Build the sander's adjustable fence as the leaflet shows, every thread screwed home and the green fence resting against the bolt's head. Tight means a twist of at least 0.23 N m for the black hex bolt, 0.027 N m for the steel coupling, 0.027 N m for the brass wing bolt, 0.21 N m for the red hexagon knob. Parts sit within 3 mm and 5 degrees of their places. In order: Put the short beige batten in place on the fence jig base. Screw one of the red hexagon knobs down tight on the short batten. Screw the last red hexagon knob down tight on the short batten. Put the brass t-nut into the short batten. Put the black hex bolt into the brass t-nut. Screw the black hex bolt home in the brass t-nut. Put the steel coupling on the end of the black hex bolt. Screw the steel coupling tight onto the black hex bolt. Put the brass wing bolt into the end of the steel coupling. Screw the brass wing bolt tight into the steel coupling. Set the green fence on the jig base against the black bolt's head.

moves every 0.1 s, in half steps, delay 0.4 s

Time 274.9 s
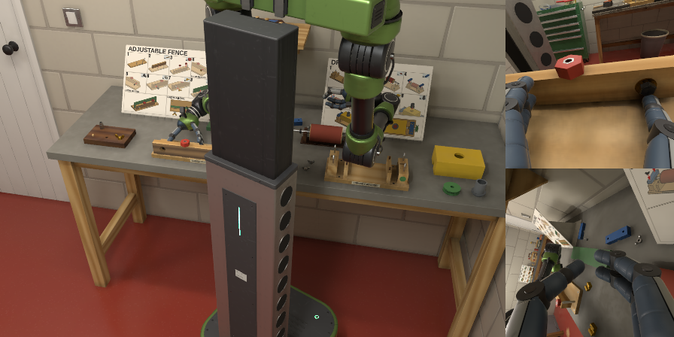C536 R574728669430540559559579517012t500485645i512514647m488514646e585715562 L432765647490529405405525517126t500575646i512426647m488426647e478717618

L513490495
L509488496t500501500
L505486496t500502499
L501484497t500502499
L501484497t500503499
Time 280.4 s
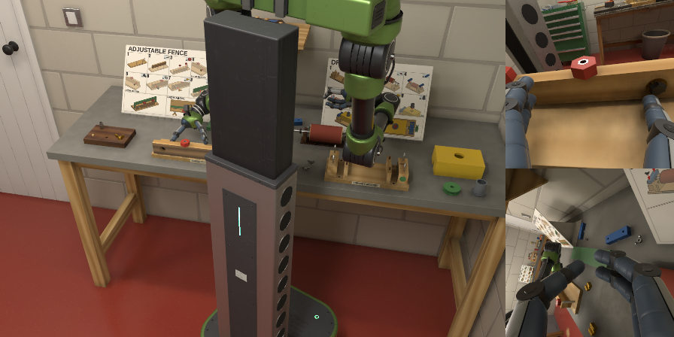C536 R574728669430540559559579517012t500485645i512514647m488514646e585715562 L436763649490529405405525517126t500576645i512426647m488426647e479717618

hold
L497496499498500501500
L494492500496500502500
L487486501493498503500
L486482502492498506500
L482480499490498506500
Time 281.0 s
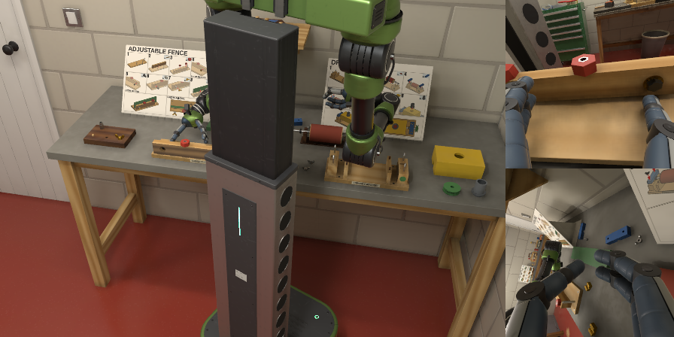C536 R574728669430540559559579517012t500485645i512514647m488514646e585715562 L436763650490529405405525517126t500575646i512426647m488426647e479717620

L481478495488498507500
L483480490490498506500
hold
hold
hold
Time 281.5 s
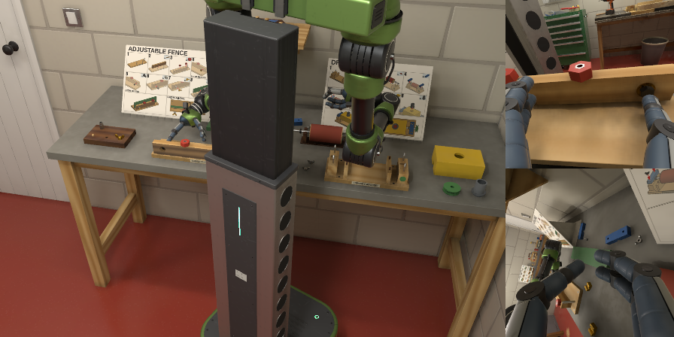C536 R574728669430540559559579517012t500485645i512514647m488514646e585715562 L434761650491524403404523515126t500575646i512426647m488426647e478717622

hold
L497498493
L495500489498502501500
L493500483
L495500483
L497500482500500500500
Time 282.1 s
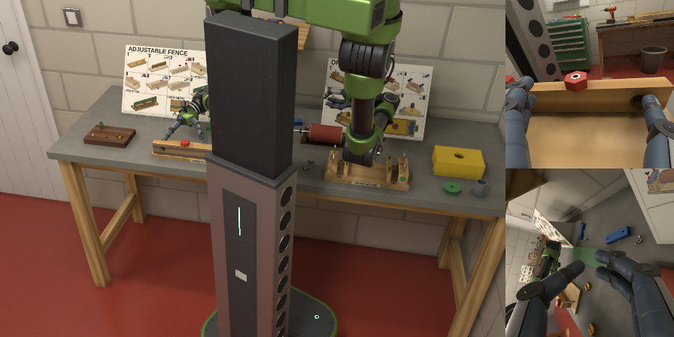C536 R574728669430540559559579517012t500485645i512514647m488514646e585715562 L432758650491519402403521513126t500575646i512426647m488426647e477716623

L498502486
L500506489
L502508490t500499500
L502508490
hold
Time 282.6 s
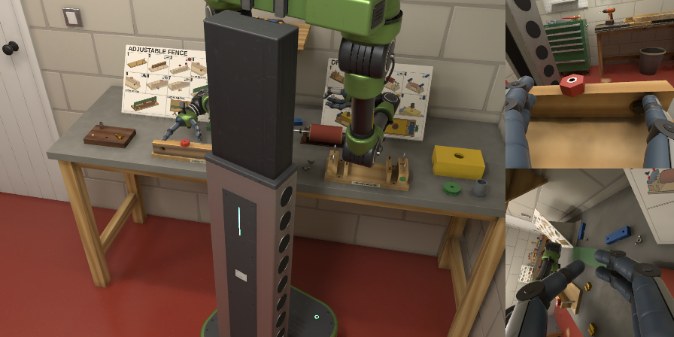C536 R574728669430540559559579517012t500485645i512514647m488514646e585715562 L431758647490519402403521514126t500576645i512426647m488426647e477717621

Lt500497501
hold
Lt500496502
Lt500496502
Lt500495502
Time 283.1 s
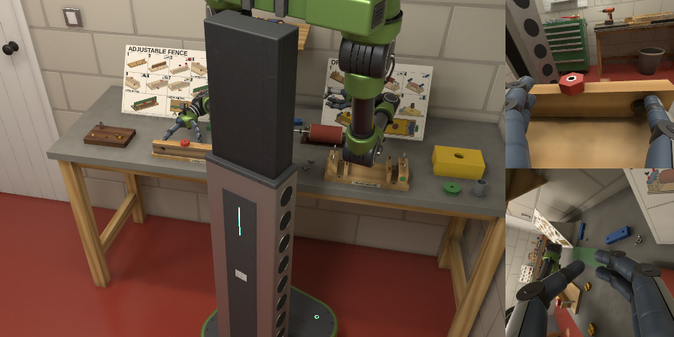C536 R574728669430540559559579517012t500485645i512514647m488514646e585715562 L431759647489519402403519515126t500577644i512426647m488426647e478717620

hold
Lt500495502
hold
L502504490t500495502
L505506487t500494503
L508510482
L509514479
L509518479t500492503
L508520477t500491504
Lt500489505
L507514480t500486506
Lt500483507
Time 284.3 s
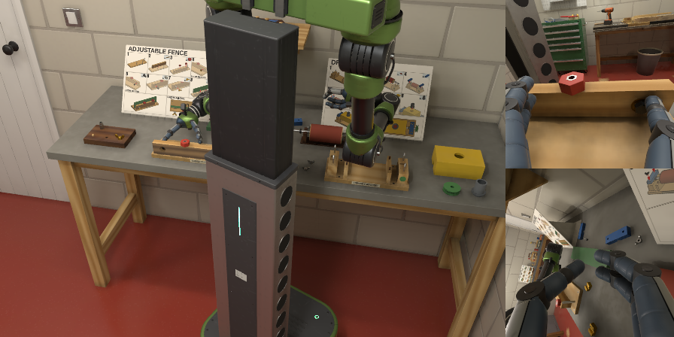C536 R574728669430540559559579517012t500485645i512514647m488514646e585715562 L431760646488519403403518516126t500579644i512426647m488426647e478717619

Lt500481508
Lt500480508
Lt500478508
Lt500477509
L508508482t500475509
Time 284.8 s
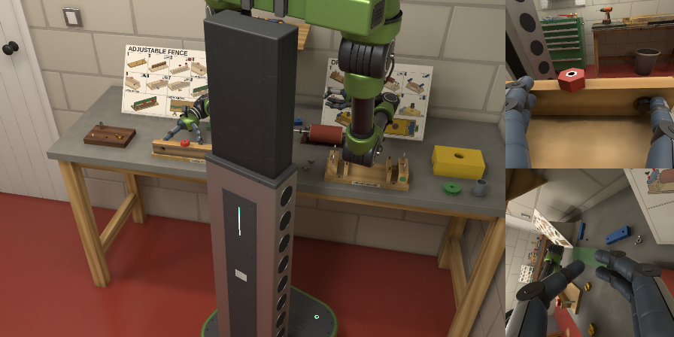C536 R574728669430540559559579517012t500485645i512514647m488514646e585715562 L431762645486519403403516517126t500583642i512426647m488426647e478717618

Lt500474509
Lt500473509
L508506484t500472509
L505500491t500471509
L500492500t500470509
L497482508496490486500t500470509
L496476510497490482500
L499476509497490477500t500475507
L501480502497490477500t500481505
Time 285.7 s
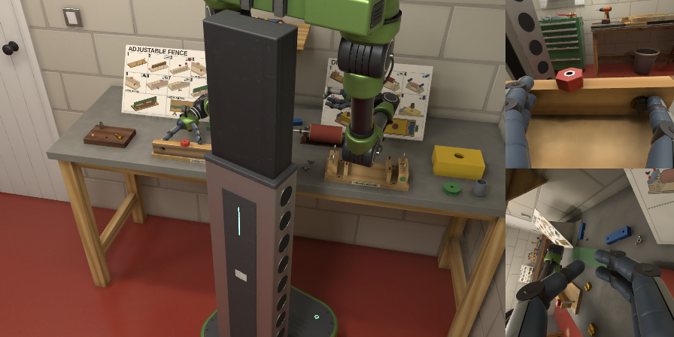C536 R574728669430540559559579517012t500485645i512514647m488514646e585715562 L431761646486520403403516517126t500580643i512426647m488426647e478717618

L501488493t500491502
L501494487498494490500t500499500
L501500482t500504499
L504504479t500508498
Lt500511497
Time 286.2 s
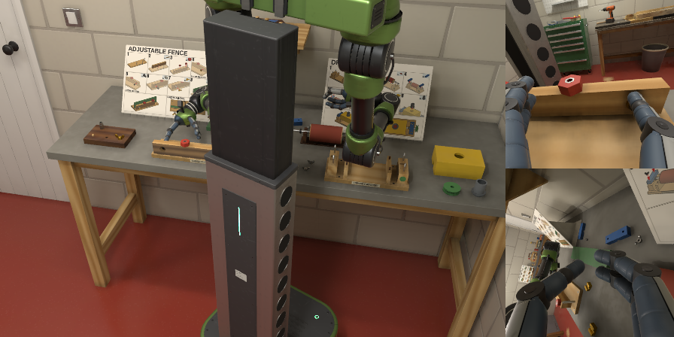C536 R574728669430540559559579517012t500485645i512514647m488514646e585715562 L430757649492519402404526513113t500556651i512426647m488426647e477716622

Lt500514496
Lt500515496
Lt500517495
Lt500518494
Lt500520492
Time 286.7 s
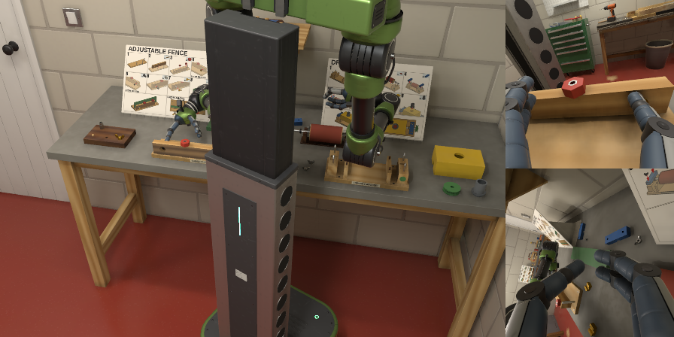C536 R574728669430540559559579517012t500485645i512514647m488514646e585715562 L431757648493519402405530512117t500559650i512426647m488426647e477717621

Lt500520491
Lt500516492
L497504493
Lt500503498
L503496501t500499501
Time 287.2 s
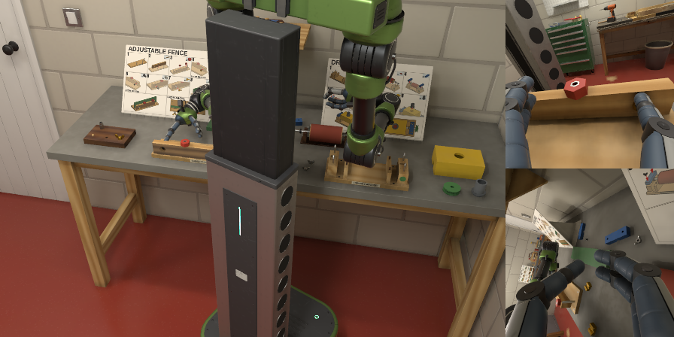C536 R574728669430540559559579517012t500485645i512514647m488514646e585715561 L431757648493519402405529512126t500570648i512426647m488426647e477717621

L505492511t500496502
L510492513500500504500t500493503
L518496508502502514500t500492504
L525504498502504525500t500494503
L527512493504504531500t500496502
